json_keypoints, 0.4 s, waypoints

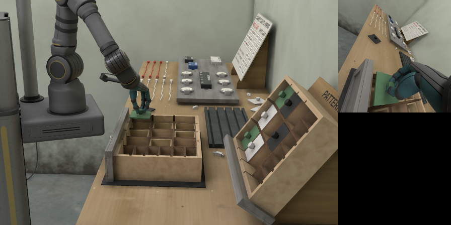R 284 -187 111, 5 0 -100, 84 54 4, 10, tips 14 27 104, 17 51 105, 4 49 105. Base. Camera -85 -1601 593, 30 90 -32, 95 -31 1
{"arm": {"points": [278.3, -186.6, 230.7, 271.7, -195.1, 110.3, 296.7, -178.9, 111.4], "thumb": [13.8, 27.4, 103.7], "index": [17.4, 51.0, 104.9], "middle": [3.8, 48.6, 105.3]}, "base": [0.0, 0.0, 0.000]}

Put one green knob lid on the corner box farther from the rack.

{"arm": {"points": [278.5, -187.0, 223.9, 275.8, -193.1, 103.7, 292.6, -182.3, 104.4], "thumb": [14.6, 39.8, 99.7], "index": [16.9, 42.0, 102.1], "middle": [3.4, 43.4, 102.9]}}
